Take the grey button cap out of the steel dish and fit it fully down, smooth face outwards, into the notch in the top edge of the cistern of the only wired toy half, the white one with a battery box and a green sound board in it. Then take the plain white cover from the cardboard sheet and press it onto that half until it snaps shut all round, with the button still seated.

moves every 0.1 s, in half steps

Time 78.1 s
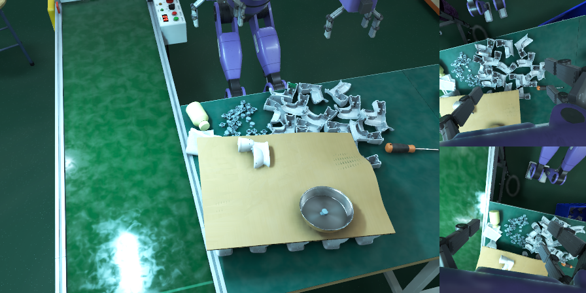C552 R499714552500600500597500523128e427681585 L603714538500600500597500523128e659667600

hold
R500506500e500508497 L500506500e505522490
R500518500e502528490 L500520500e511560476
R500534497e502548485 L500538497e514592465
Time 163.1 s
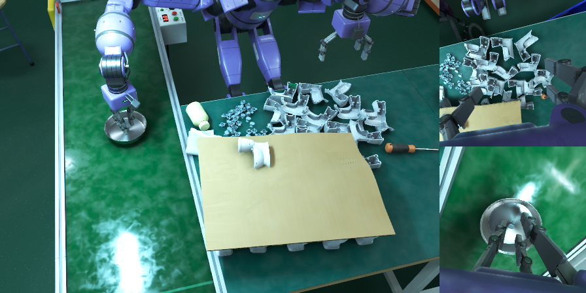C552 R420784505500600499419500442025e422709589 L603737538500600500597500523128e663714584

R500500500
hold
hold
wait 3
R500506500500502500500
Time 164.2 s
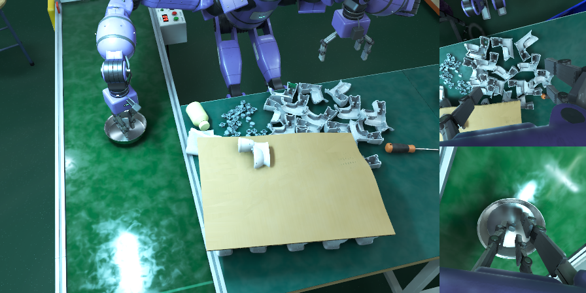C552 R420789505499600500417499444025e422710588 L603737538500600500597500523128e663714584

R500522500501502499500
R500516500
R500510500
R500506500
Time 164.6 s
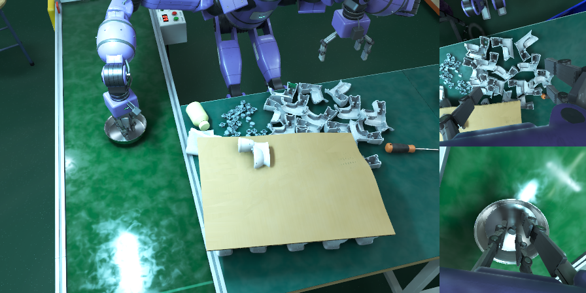C552 R420792505500600501417500444025e422711587 L603737538500600500597500523128e663714584

R500504500
hold
hold
R500500500499500501491
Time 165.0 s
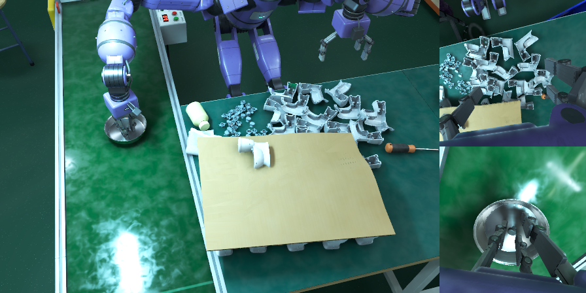C552 R420792505500600501417500444025e422711587 L603737538500600500597500523128e663714584

hold
hold
hold
R500500500501500499497
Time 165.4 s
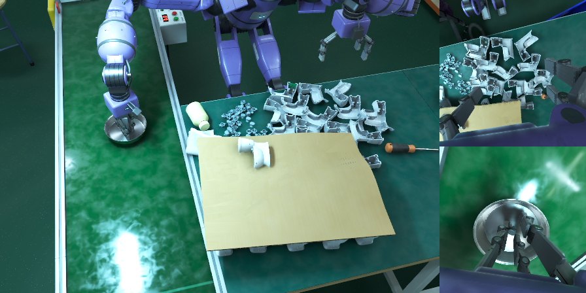C552 R420792505499600500417500444016e422711587 L603737538500600500597500523128e663714584

hold
hold
R500500500499500501496
R500500500499500501508
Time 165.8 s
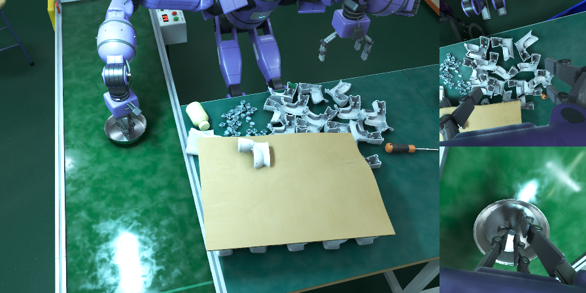C552 R420792505499600500417499444016e422711587 L603737538500600500597500523128e663714584

hold
hold
hold
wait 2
R500492500
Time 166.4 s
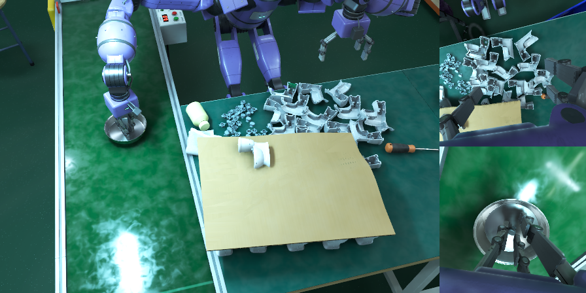C552 R420792505499600500417499444016e422711587 L603737538500600500597500523128e663714584

R500482500
R500470500500502500500
R500462503500504500500
R497462506500514500500e497496511
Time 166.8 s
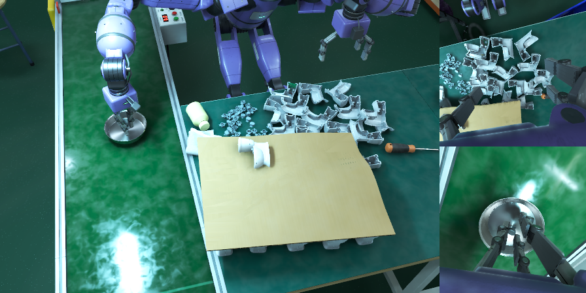C552 R420785506499600500415499447016e422709589 L603737538500600500597500523128e663714584

R495470510500526500500
R495484515497540500500
R490494522497550503500
R489498524497556503500
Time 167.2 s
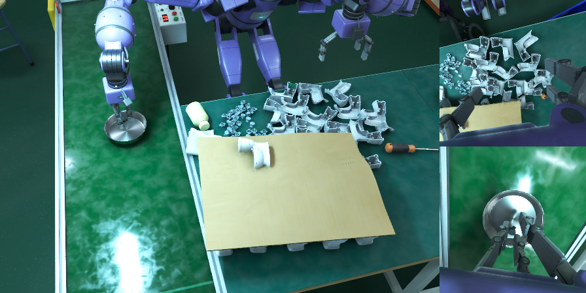C552 R418782509498600498403497476016e422706593 L603737538500600500597500523128e663714584

R490498522496558501500
R489498524496558501500
R490498525497558503500
R490500525499558501500e499488520
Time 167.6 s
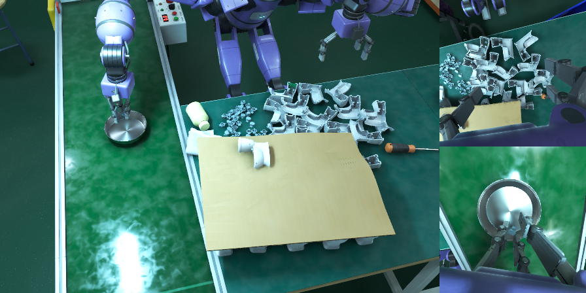C552 R416782515495600497402496521016e422701598 L603737538500600500597500523128e663714584

R489498524497558503500
R490498522496558501500
R492498524496558501500
R489500524497558503500
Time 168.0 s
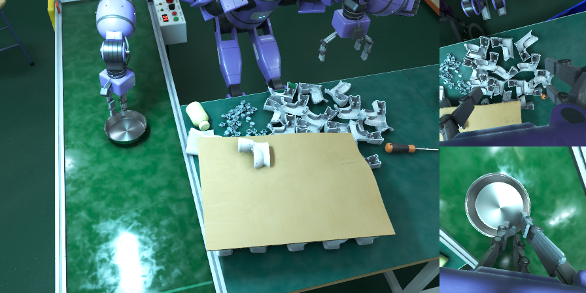C552 R414782520492600497421496561016e423698602 L604737538500600500597500523128e663714584

R489500524497556503500
R490500522499552501500
R492502518499544501500e501494510
R497508511499530501500
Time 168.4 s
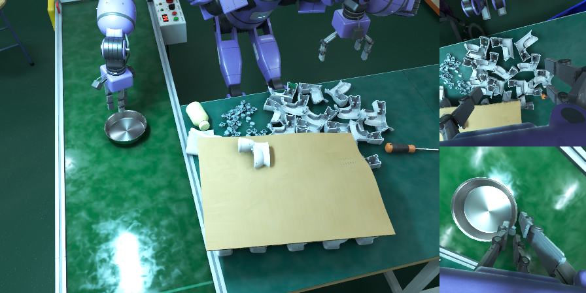C552 R412782524490600499447496585016e424694605 L604737538500600500597500523128e662714584

R497512506499516501500
R497510503500506500500
R499508501
R500504500
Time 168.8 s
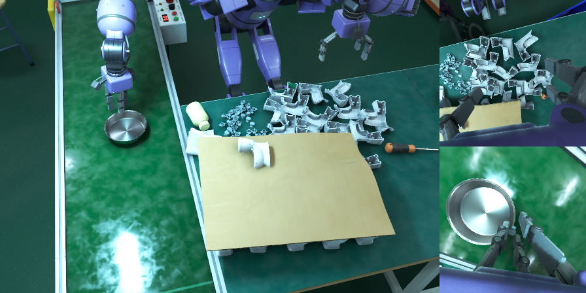C552 R411784525490599499451496587016e424694605 L603737538500600500597500523128e663714584

hold
hold
R500502500
R500504500500500503500
R501504499500500506500
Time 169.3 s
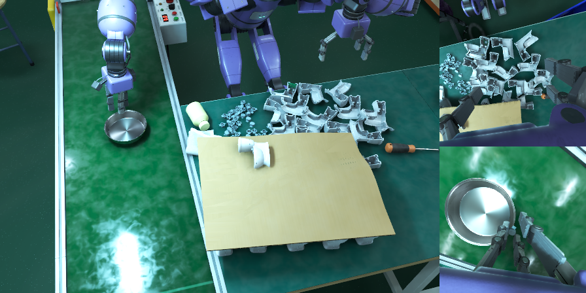C552 R411785525489599499451496587016e424694605 L603737538500600500597500523128e663714584

R503502500498500507500
R501502501498500510500
R501500501498500515500
R503500500498500521500
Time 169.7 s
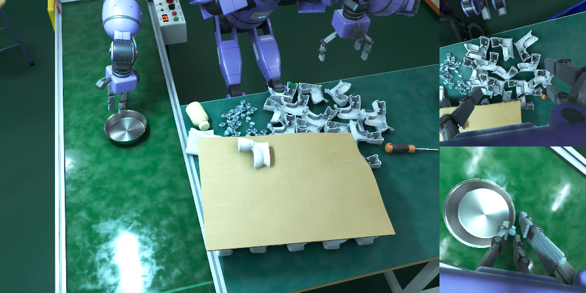C552 R412785525479598497452492587016e425693605 L603737538500600500597500523128e663714584

R506498500496500522500
R506500500498500521500
R504500502498500521500
R503500500498500521500
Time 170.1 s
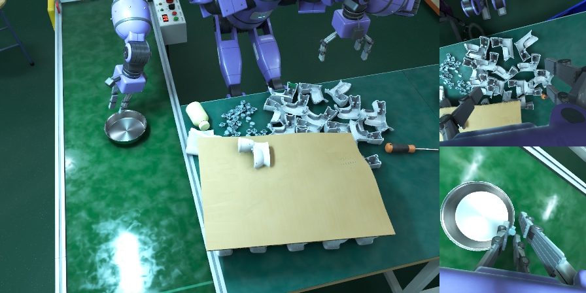C552 R413784525463593495454486588016e426691604 L603737538500600500597500523128e662714584

R504500499496500522500
R506500500497500524500
R504500502498500521500
R501502499498500513500
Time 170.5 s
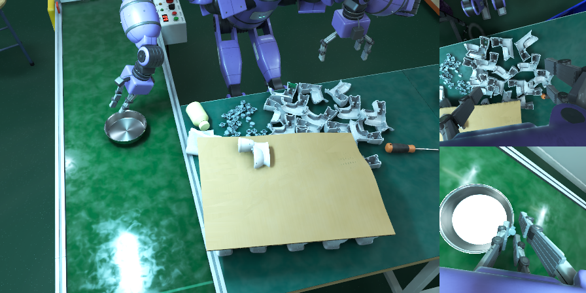C552 R414784525448585493456481588016e427691601 L604737538500600500597500523128e662714584

R500502500
hold
hold
R500500500
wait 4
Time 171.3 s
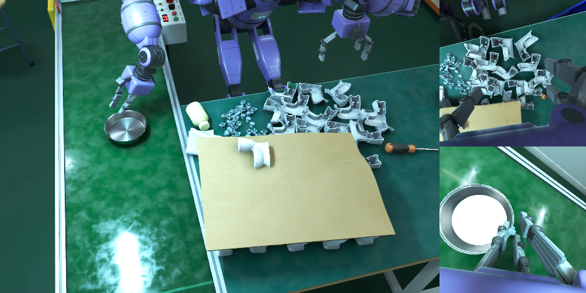C552 R414784525448585493457481588016e427691601 L603737538500600500597500523128e663714584

R500500500500500506500
R501502501499500511500
R501502501498500515500e495514488
R501502501498500518500
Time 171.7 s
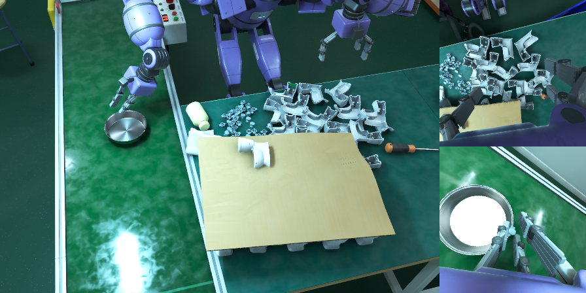C552 R414784525442581492458478588016e427692599 L604737538500600500597500523128e663714584

R501502499496500520500
R503502500498500521500
R504502499498500521500
R503502500497500524500
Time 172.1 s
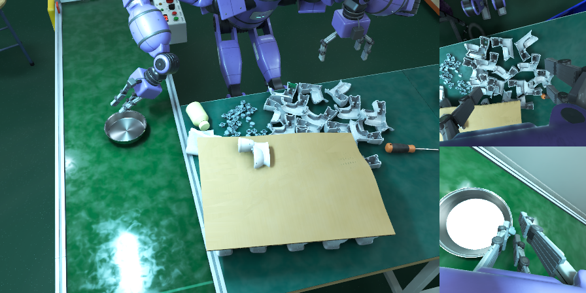C552 R414785525431572491461474589016e426696595 L603737538500600500597500523128e663714584

R503502500497500524500
R503504500498500521500
R503504500496500520500
R503504500498500518500
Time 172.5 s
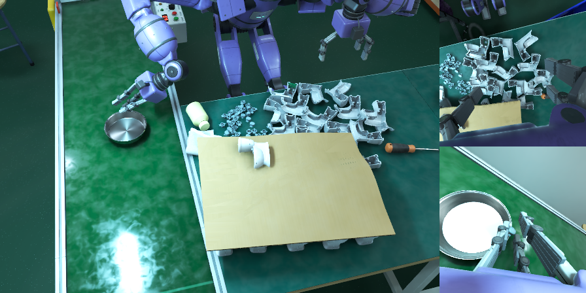C552 R415785525419557489467470589016e424703590 L603737538500600500597500523128e663714584

R503504500499500514500
R501502501500502508500
R500502500498500504500
hold
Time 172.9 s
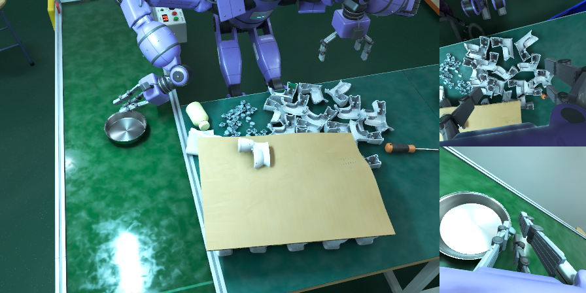C552 R416785525414550488469468590016e424708587 L603737538500600500597500523128e663714584

hold
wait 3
R500496500
R500488500
R500474500
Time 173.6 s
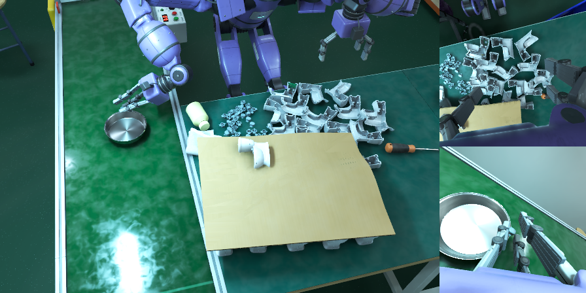C552 R416784525414550488469468590016e424707587 L603737538500600500597500523128e663714584

R500466500
R500472500
R500482500
R497490500
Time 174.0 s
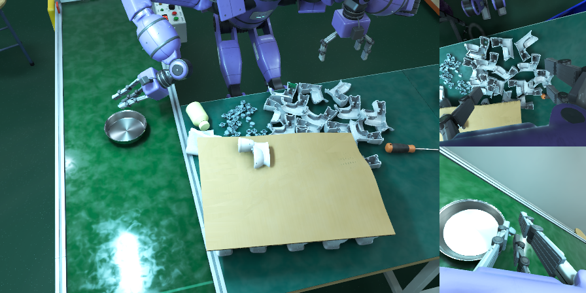C552 R416778525414550488469468590016e425703589 L603737538500600500597500523128e663714584

hold
R500500500
hold
hold
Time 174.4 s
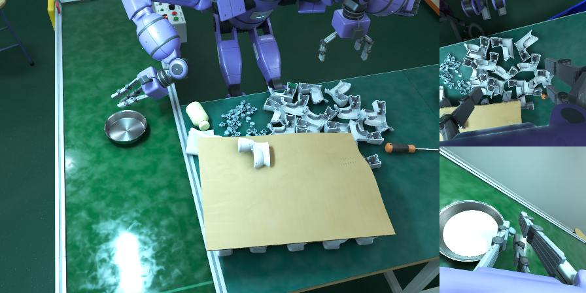C552 R415778525414550488469468590016e425703590 L603737538500600500597500523128e663714584

R500494500 L500494500
R500486500e500488500 L499484501e498482504
R500474500e499478501 L499474501e498470507
R499466501e497472503 L500466503e497464508
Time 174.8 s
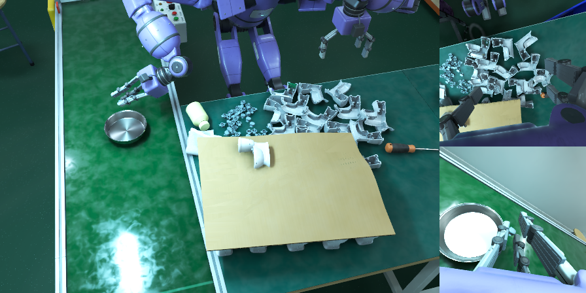C552 R416774525414550488469468590016e425700590 L603734538500600500597500523128e662710585

R500460503e497468503 L501460501e495462507
R500452500e497464506 L500452500e495454507
R500450500e497462506 L500448500e493454507
R500452500e497466506 L499452501499500499500e494456505
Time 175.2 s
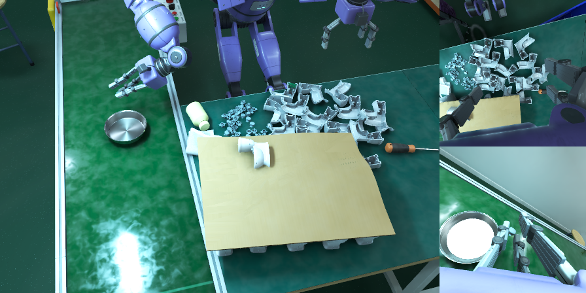C552 R415764525414550488469468590016e424692591 L603723538500600500597500523128e661700586

R500458500e496470504 L499458499e495458507
R500460500e496472504 L500460500e497460506
R500462500e494474503 L501462499e498462507
R501458499e496472504 L500458500e497458506
